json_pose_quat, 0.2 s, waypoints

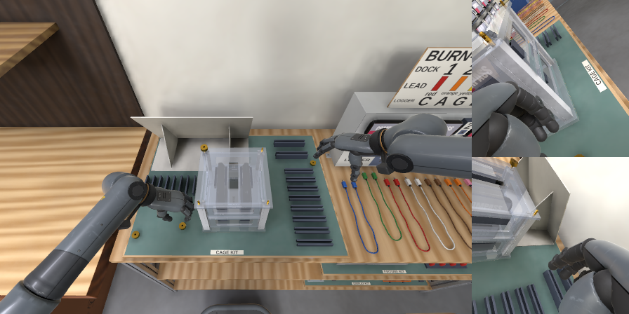R 498 -297 261, 0 0 -100, 77 64 0, 96, tips 17 -13 122, 29 106 123, 6 106 125, -18 107 121. L 414 184 98, -1 0 -100, -16 99 0, 37, tips 17 -20 124, 26 -74 125, 6 -74 124, -15 -74 121. Base. Head -1 52. Camera 127 -1 772, 62 -1 -78, -1 -100 0
{"right": {"position": [0.498, -0.297, 0.261], "rotation": [0.001, -0.427, -0.904, 0.002], "gripper": 0.096, "thumb": [0.017, -0.013, 0.122], "index": [0.029, 0.106, 0.123], "middle": [0.006, 0.106, 0.125], "ring": [-0.018, 0.107, 0.121]}, "left": {"position": [0.414, 0.184, 0.098], "rotation": [0.004, 0.080, -0.997, -0.001], "gripper": 0.037, "thumb": [0.017, -0.020, 0.124], "index": [0.026, -0.074, 0.125], "middle": [0.006, -0.074, 0.124], "ring": [-0.015, -0.074, 0.121]}, "base": [0.000, 0.000, 0.000], "head": [-0.011, 0.900]}

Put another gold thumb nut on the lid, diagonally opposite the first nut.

{"right": {"position": [0.498, -0.297, 0.262]}, "left": {"position": [0.413, 0.185, 0.069], "rotation": [0.001, 0.080, -0.997, -0.001], "middle": [0.006, -0.073, 0.124]}}
